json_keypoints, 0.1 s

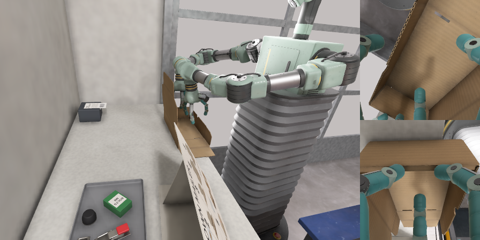R 412 -354 95, 2 19 -98, -80 60 10, 44, tips 0 -31 147, 25 14 147, -26 15 147. L 400 -168 110, -23 3 -97, 59 80 -12, 100, tips 0 57 147, 49 -28 146, -52 -30 146. Base. Camera 861 666 549, -37 -82 -44, -92 37 8
{"right": {"points": [409.4, -377.2, 212.3, 436.9, -373.0, 91.4, 386.1, -335.0, 97.9], "thumb": [0.0, -30.6, 147.3], "index": [25.3, 14.4, 147.2], "middle": [-26.0, 14.8, 147.0]}, "left": {"points": [428.2, -171.3, 227.0, 435.3, -120.4, 103.1, 364.7, -216.1, 117.7], "thumb": [0.0, 57.3, 146.7], "index": [48.9, -28.1, 146.5], "middle": [-52.0, -30.0, 146.3]}, "base": [0.0, 0.0, 0.000]}

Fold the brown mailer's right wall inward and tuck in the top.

{"right": {"points": [412.9, -358.9, 232.1, 446.1, -365.1, 109.7, 386.5, -307.8, 118.9], "thumb": [0.0, -44.6, 147.3], "index": [38.3, 16.4, 148.2], "middle": [-33.0, 18.8, 147.0]}, "left": {"points": [442.4, -145.8, 230.8, 446.4, -97.5, 107.6, 380.6, -187.2, 121.2], "thumb": [0.0, 56.1, 147.0], "index": [43.9, -25.1, 146.4], "middle": [-47.0, -27.0, 146.3]}}
